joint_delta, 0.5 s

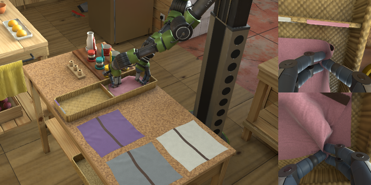R joints -37 -2 78 -15 -40 -153, 420 23 31, -4 3 -100, -94 -33 3, 0, tips 0 -6 143, 12 7 145, -12 6 145. L joints -16 28 36 53 -48 89, 591 -4 30, 6 -9 -99, 26 -96 10, 0, tips 0 4 141, 12 -7 144, -12 -7 144. Torso joints 806. Base. Camera 1007 1490 1183, -28 -74 -61, -94 34 3

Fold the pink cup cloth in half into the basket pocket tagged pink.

R497503492499501501514t500489503i500508501m500509502 L500500500500500500501t500488494i500509496m500511495 B500500500
